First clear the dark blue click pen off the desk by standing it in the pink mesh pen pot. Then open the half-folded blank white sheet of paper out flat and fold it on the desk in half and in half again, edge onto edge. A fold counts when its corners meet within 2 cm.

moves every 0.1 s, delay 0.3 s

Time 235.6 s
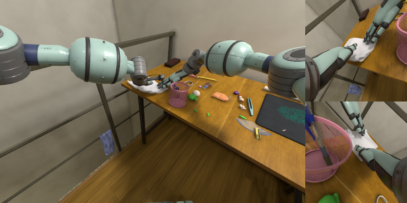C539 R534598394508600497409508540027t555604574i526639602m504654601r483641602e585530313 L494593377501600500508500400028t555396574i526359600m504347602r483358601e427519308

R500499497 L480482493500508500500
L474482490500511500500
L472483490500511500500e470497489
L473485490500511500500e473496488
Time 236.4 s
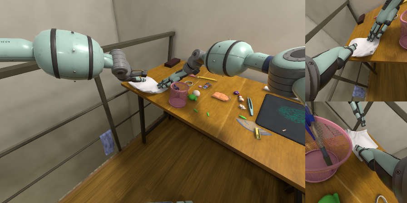C539 R534598394508600497409508540027t555604574i526639602m504654601r483641602e585530313 L480584373501600501489501401028t555396574i526359600m504347602r483358601e409514301

hold
hold
Lt502501500i499501501m500501501
Lt517516510i496508508m499519515r500507506
Lt522545528i492518515m499566523r501539519
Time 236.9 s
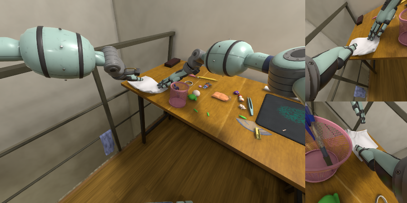C539 R534597394508600497409508540027t555604574i526639602m504654601r483641602e585530313 L478584372500600500486500401028t555396574i526359600m504347602r483358601e407514300

Lt503574544i491527519m501600493r505585505
Lt462590541i493527515m503585457r507591463
Lt442576523i497518509m503543451r505557449
Lt456545506r502517463
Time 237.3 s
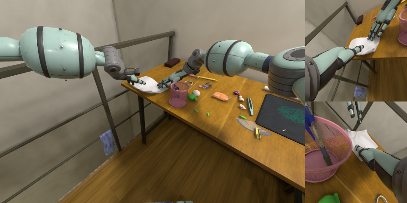C539 R534598394508600497409508540027t555604574i526639602m504654601r483641602e585530313 L478584372500600500486500401026t576436601i519376615m503413624r485402620e407514300

Lt476521497
Lt490507498r500501495
L500499499500499500500t494496500i499503501
L499499500500497498500t497491501i499506502
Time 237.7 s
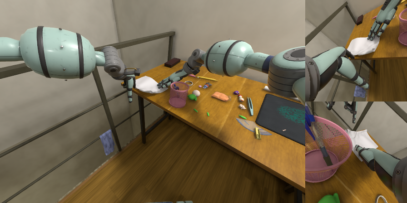C539 R534598394508600497409508540027t555604574i526639602m504654601r483641602e585530313 L478584372500600500486500401069t521509624i515394624m506456575r490460570e407514300

L497499502499494495500t499489501i499509502
L495500505498490492500t500490500i500511501
L494500507497488489500t500490500i500511500
L494500507497486488500t500489500i500509500
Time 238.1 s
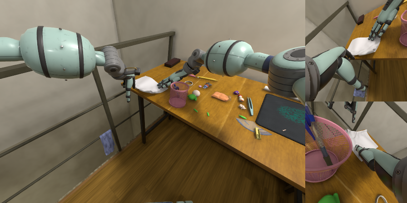C539 R534598394508600497409508540027t555604574i526639602m504654601r483641602e585530313 L478583372504600499490500400060t515503625i515400625m506456575r490460566e407515300

L493499508497485488500t500494500i500509500
L493500507497485488500t500495500i500509500
L493500507498486488500t500496500i500502500e500511504
L494500507498486488500i500503500e501510504
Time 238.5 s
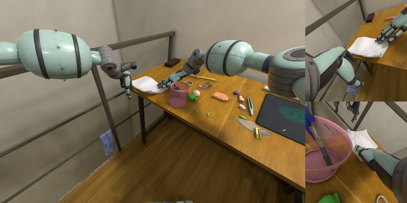C539 R534597394508600497409508540027t555604574i526639602m504654601r483641602e585530313 L476583376520598497510495401041t515491625i515413626m506456575r490460566e404518300

L494499507497486488500t500498500i500503500m500500499
L494500507497485488500t500492499i501511499m500500497r500499498
L493500507497485488500t500499500i500501500m500500499r500499500
L494501506497486488500t500501500i500498500m500500501
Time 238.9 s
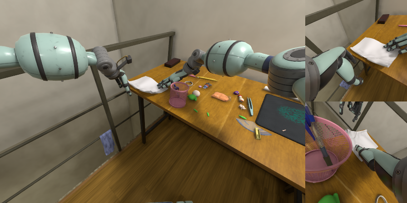C539 R534598394508600497409508540027t555604574i526639602m504654601r483641602e585530313 L474584380537593499528487405035t515487625i515419626m506456575r490460566e402521299

L494500506498486489500r500500501
L494501506497485489500
L494500506497485488500
L494500506497486488500e503509504
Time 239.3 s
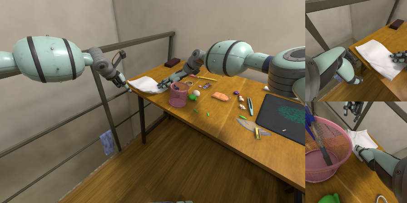C539 R534598394507600497409508540027t555604574i526639602m504654601r483641602e585530313 L472584383552585504544477413033t515486624i515420626m506456574r490459566e400524299

L494500506498486488500
L494500507498485488500
L494501506497485488500
L495501506497486488500
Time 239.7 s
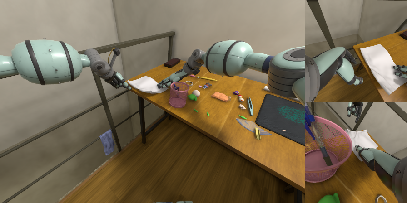C539 R534598394508600497409508540027t555604574i526639602m504654601r483641602e585530313 L470584387564576513556465425034t515487624i515420626m506456575r490459566e398526298

L495501506497486488500
L495500506497485488500
L495500505497485488500
L495501505497486488500e506507505
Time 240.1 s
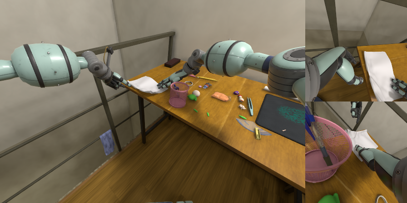C539 R534598394508600497409508540027t555604574i526639602m504654601r483641602e585530313 L468584391573564524563451440034t515487624i515420626m506456575r490459566e397530298

L495501505497486488500e506507505
L496499506498485489500
L496500506498485489500
L496501505497486489500
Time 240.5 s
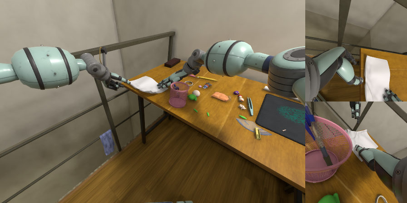C539 R534597394507600497409508540027t555604574i526639602m504654601r483641602e585530313 L466583394577553537564437456034t515487624i515420626m506456575r490459566e396531298

L496501504497488490500
L498500503498491492500
L499499501500495495500
L499499499500498498500
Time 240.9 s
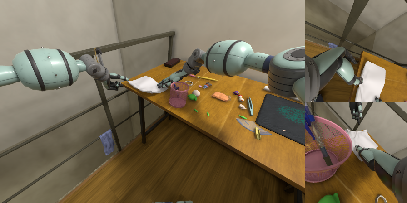C539 R534597394508600497409508540027t555604574i526639602m504654601r483641602e585530313 L464584398575543550561426472034t515487624i515420626m506456575r490459566e396533298

hold
hold
hold
R500500497 L502500501
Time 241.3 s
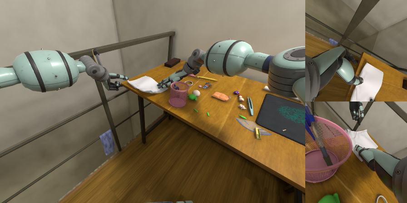C539 R534597394508600497409508540027t555604574i526639602m504654601r483641602e585530313 L464584398575540553559423475034t515487624i515420626m506456575r490459566e395534298

R500501497500500499500 L504502504500500501500
R501502497499500498500 L507504508
R501503497 L510506511499500501500
R500503497499500497500 L511506512
R501504496 L510505511499500501500
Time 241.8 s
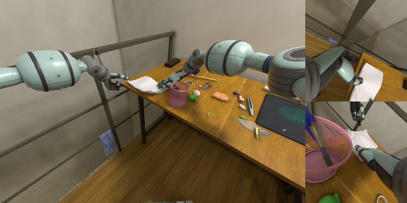C539 R534598394508600497409508540028t555604574i526640602m504655600r483641602e585530313 L465584401574540553559423475034t515487624i515420626m506456575r490459566e398534300

L509502509
L509501508
L509500507500500501500
L508500506
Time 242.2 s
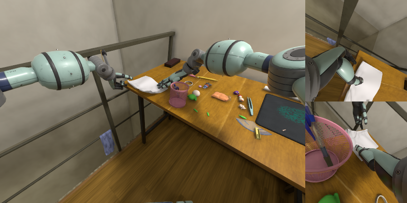C539 R534598394508600497409509541029t555604574i526640601m504655599r483641601e585530313 L469587406574542552560424476034t515487624i515420626m506456575r490459566e405536304

L508499505
L507498504501499499500
L507496503502499498500
L506495502502500498500
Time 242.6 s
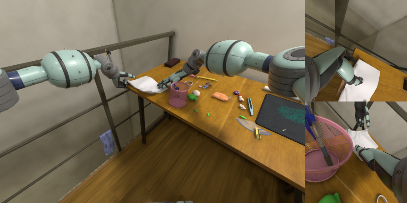C539 R534598394508600497409509541029t555604574i526640601m504655599r483642601e585530313 L473587409574543552561424476034t515487624i515420626m506456575r490459566e410537306

L504496501502500498500
L503497500
hold
hold
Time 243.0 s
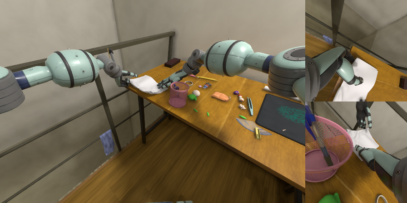C539 R534598394508600497409509541029t555604574i526640601m504655599r483642601e585530313 L475585411575539554558423475034t515487624i515420626m506456575r490459566e411537307

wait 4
Rr500500499 Lt500498500i500501500
L500499499t500495500i500504500
Rr501500500 L501500500501500499500t500494500i500505500
Rr501499501 L501500500t500495500i500505500
Rr500499501 L501500500501500499500t500496500i500506500
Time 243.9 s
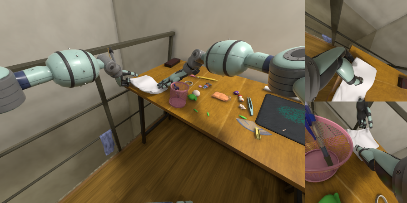C539 R534598394508600497409509541029t555604574i526640601m504655599r483641601e585530313 L476585411575539554558423474031t515485624i515421626m506456575r490459566e411537307

R500503497 L501499500t500496500i500506500e511504504
L500500499501500499500t500496500i500506500
L499498499t500496500i500506500
L498498499502500499500t500496500i500506500
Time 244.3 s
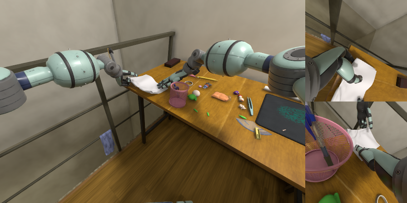C539 R534597394508600497409509541029t555604574i526641601m504655599r483641601e585530313 L476585412576537554557422473022t515479624i515428626m506456574r490459566e412537307

L498499499t500496500i500506500
L498500499502501500500t500495500i501507500
L498499499t500495500i501507500
L498499499501500499500t500495500i501507500
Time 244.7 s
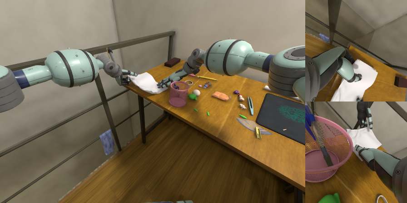C539 R534597394508600497409509541029t555604574i526641601m504655599r483641601e585530313 L475584412576535555556422472014t515475625i515435626m506456575r490459566e411537307

L499498499502500499500t500495500i501507500
L499499498t500495500i501507500
L498499498502500500500t500495500i501507499
Lt500495500i501507498
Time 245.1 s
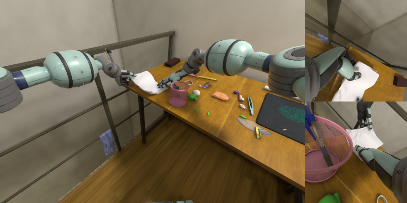C539 R534597394508600497409509541029t555604574i526641601m504655599r483641601e585530313 L475584413577533555555422470004t515469625i516443626m506456575r490459566e410537306

L499499498501500499500t499495500i500506498
L500499498501500499500t499495500
Lt500493499i500503499
Lt500492499
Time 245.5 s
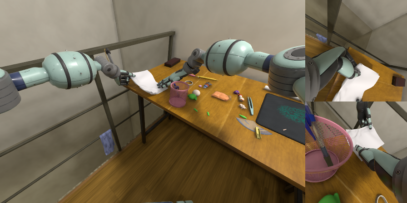C539 R534597394508600497409509541029t555604574i526641601m504655599r483641601e585530313 L474583413577531556555423468000t515464625i517450625m506456575r490459566e409538306

Lt500494499i500501500
Lt501493498i501505499m500500498r500500498
Lm500500497r500500497
Lt501493498i501506498m500500497
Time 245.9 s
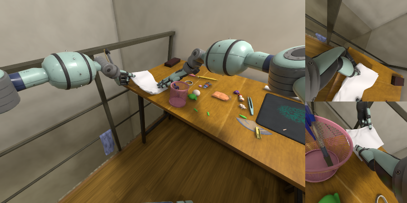C539 R534597394508600497409509541029t555604574i526641601m504655599r483641601e585529313 L474583413577531556554423468000t515461626i516447626m506456575r490459566e409538306

Lm500500497r500500497
hold
Lt501491497i501506498m500500498
hold
hold
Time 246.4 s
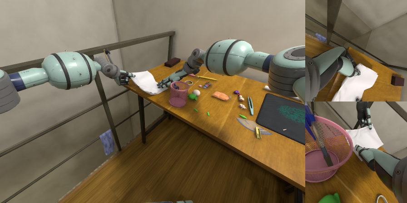C539 R534597394508600497409509541029t555604574i526641601m504655599r483641601e585529313 L474583413577531556554423468000t515462626i517449625m506456570r490459562e409538306

L501499497503501501500
L502497496506501503500
L503495494509502506500
L505493492512503508500
Rr500499501 L506493491514504509500
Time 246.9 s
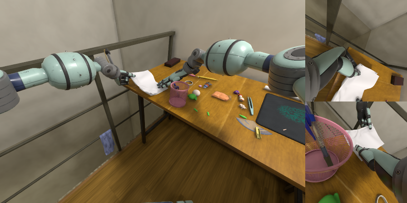C539 R534597394508600497409509541029t555604574i526641601m504655599r483641601e585529313 L474583412577530556555425464000t515463625i517450625m506456569r490459562e408537305

Re484510506 L507493490516504509500e498515500
L507493490516504509500e497523500
Re484512507 L507494491516503509500e498527499
L507494491515503510500e501528500
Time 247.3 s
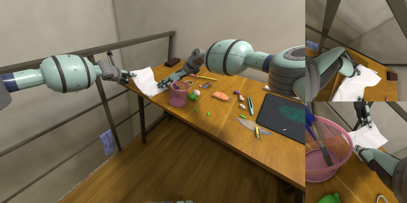C539 R534597394508600497409509540029t555604574i526640601m504655599r483641601e585530313 L477580410576528558561441448000t515463625i517450625m506456569r490459562e405538304

L507494491515503510500e501527499
L507496491515503510500t501490498e503530499
L508497491516503510500e505532499
L508496491516503510500e505530498
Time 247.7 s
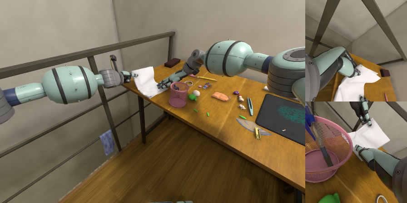C539 R534598394508600497409509540029t555604574i526640601m504655599r483641601e585530313 L479577406575525561565463434000t515463625i517450625m506456569r490459562e402548302

L507497490515502510500e506528498
L507497491515502510500e507529497
L508497491515503511500e508529497
L508499491514503512500e508527496
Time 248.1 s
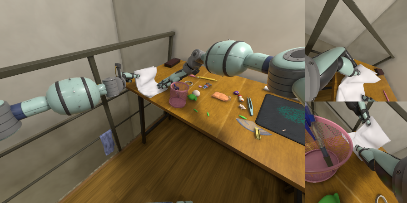C539 R534598394508600497409509541029t555604574i526640601m504655599r483641601e585530313 L482576403574523563566488426000t514462626i517449625m506456569r490459562e401559300

L508500490514503513500e509526496
L508500490514502513500e509524496
L509500490513502513500e509524496
L509500491513503513500e510523496
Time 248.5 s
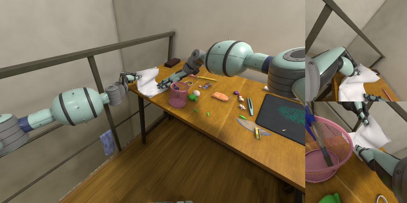C539 R534598394508600497409509541029t555604574i526640601m504655599r483641601e585530313 L485575400573522565563515424000t514462626i517449625m506456569r490459562e402569298

L508500491513503513500e509521495
L507502491513503513500e509521494
L508502490512503513500e509520494
L508503491511503514500
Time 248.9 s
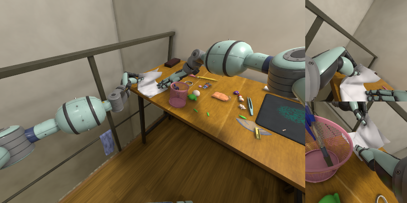C539 R534598394508600497409509541029t555604574i526640601m504655599r483641601e585530313 L488575396571523567555541427000t514462626i517449625m506456569r490459562e403578295

L508503491511503514500
L507504491511504514500
L506504492510503513500
L505503494508503510500
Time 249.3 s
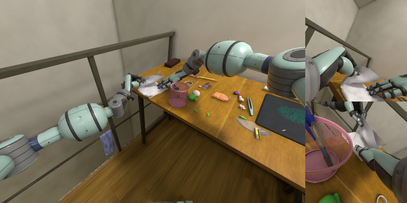C539 R534598394508600497409509541029t555604574i526640601m504655599r483641601e585530313 L491577392569526568542562434000t514462626i517449625m506456569r490459562e404583292

L504502495505502507500
L502501497503501504500
hold
hold
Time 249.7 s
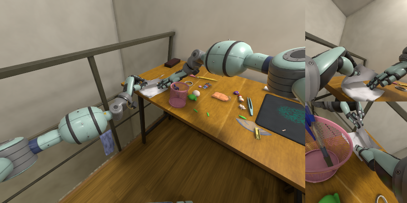C539 R534598394508600497409509541029t555604574i526640601m504655599r483641601e585530313 L493579390567528568529575440000t514462626i517449625m506456569r490459562e403584291

hold
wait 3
L500500498501500502500
L501502497502501504500
L503504496504503508500
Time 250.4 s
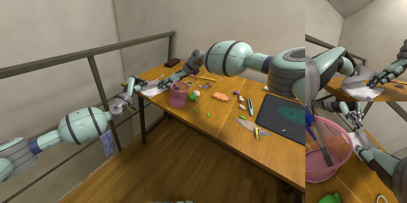C539 R534598394508600497409509541029t555604574i526640601m504655599r483641601e585530313 L494579390567528569528576441000t514462626i517449625m506456569r490459562e403584291

L504506495505504511500e502496504
L505507494506504514500
L505508494507504515500
L505509495507505515500
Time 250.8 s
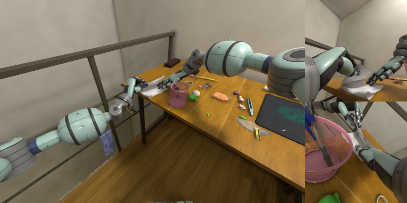C539 R534598394508600497409509541029t555604574i526640601m504655599r483641601e585530313 L494581389566532568518581445000t514462626i517449625m506456569r490459562e402583291

L504509495505505514500
L504507495504505513500
L503506496503505511500
L502506497502504509500e503495505
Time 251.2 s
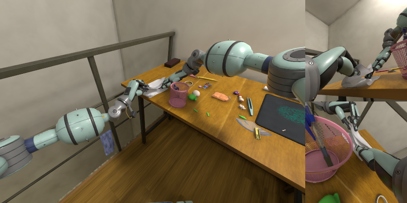C539 R534598394508600497409509541029t555604574i526640601m504655599r483641601e585530313 L496585387563539567497588452000t514462626i517449625m506456569r490459562e401581292

L502505498501502507500
L502504498501502506500
L502503498501502505500
L501502498
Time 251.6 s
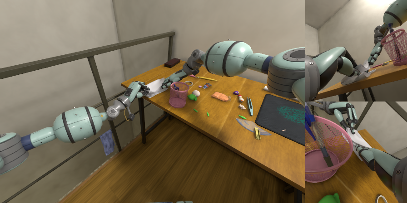C539 R534598394508600497409509541029t555604574i526640601m504655599r483641601e585530313 L497589386560545566482588456000t514462626i517449625m506456569r490459562e400578292

L501501498500501502500
hold
hold
hold
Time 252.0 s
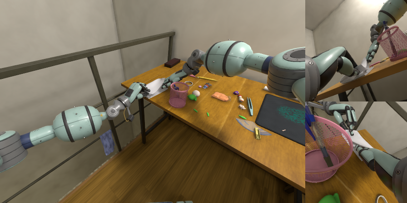C539 R534598394508600497409509541029t555604574i526640601m504655599r483641601e585530313 L497590386560548565477587457000t514462626i517449625m506456569r490459562e399577293

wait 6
L501499498
hold
R501501497 L501500498500500501500
R501500497 L501501499
R501497497 L501501499499500501500
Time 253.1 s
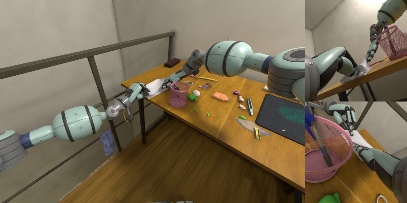C539 R534598394508600497409509541029t555604574i526640601m504655599r483641602e585530313 L497591386559548564477587457000t514462626i517449625m506456569r490459562e399577293

R502494497
R505493496499500498500
R508492496499501498500 L500499498
R513493495
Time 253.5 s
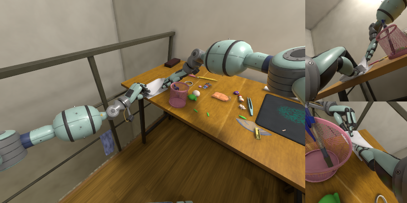C539 R535597394510599496409510540027t555604574i526639602m504654601r483640602e585530313 L497591386559549564475586456000t514462626i517449625m506456569r490459562e399576293

R517495494499501498500
R520496494499501498500
R520496494499501498500
R521495494
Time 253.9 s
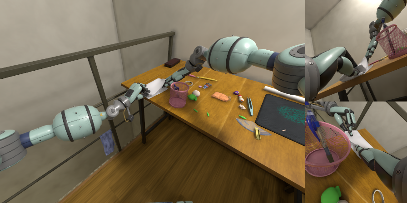C539 R540595393512599495410513541027t555604574i526639602m504653602r483640602e588528312 L497591386559549564475586456000t514462626i517449625m506456569r490459562e399576293

R521495494499501498500
R522495494
R521495494499501498500
R520492494
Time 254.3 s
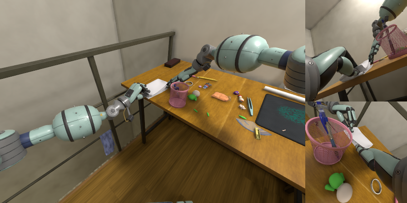C539 R548593391514599493411516542027t555604574i526639602m504653602r483640602e593526309 L497591386559549564475586456000t514462626i517449625m506456569r490459562e399576293

R514491495500501499500
R507495496
hold
L501499498
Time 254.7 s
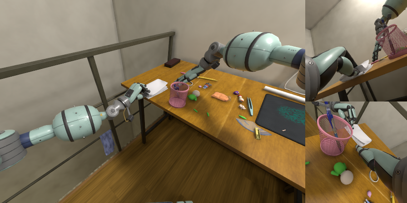C539 R556590389516598493411517543027t555604574i526639602m504653602r483640602e597525307 L497591386559549564475586456000t514462626i517449625m506456569r490459562e399576293

R500499498
L500498498
hold
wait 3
R495503498 L502499498
